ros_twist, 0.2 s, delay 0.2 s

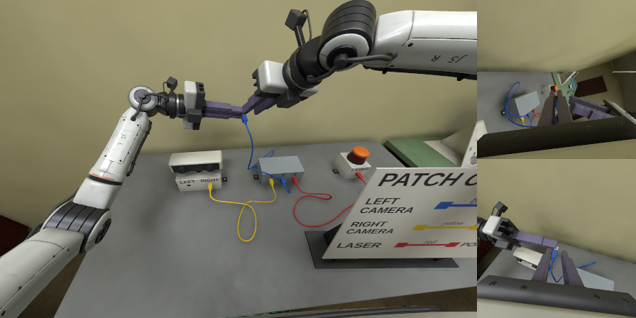R 563 -71 332, 60 38 -71, 29 -92 -25, 26. L 601 -38 300, 21 -94 -27, -15 -30 94, 7. Base. Head -4 46. Camera 150 -6 557, 70 -5 -72, -7 -100 0

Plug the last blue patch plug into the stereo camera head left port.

right_twist: {linear: {x: 0.004, y: 0.036, z: -0.080}, angular: {x: 0.05, y: 0.06, z: -0.26}}
right_gripper: {position: 0.026}
left_twist: {linear: {x: 0.000, y: 0.000, z: 0.000}, angular: {x: 0.00, y: 0.00, z: 0.00}}
left_gripper: {position: 0.000}
cmd_vel: {linear: {x: 0.000, y: 0.000}, angular: {z: 0.00}}
head: {pan: 0.00, tilt: 0.00}
